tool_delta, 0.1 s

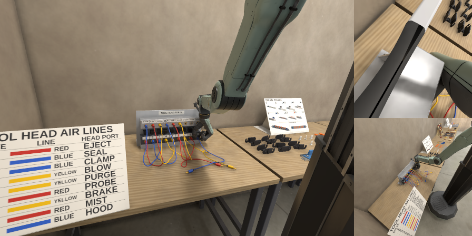R 151 447 910, -51 86 -3, 84 50 20, 1, tips 21 42 128, 25 70 131, 8 54 76, -13 51 68. Base. Camera 491, 2 32 95, 100 -6 0

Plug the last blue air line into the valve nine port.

R500500500500500500501t500499499i500500499m500499501r500500501
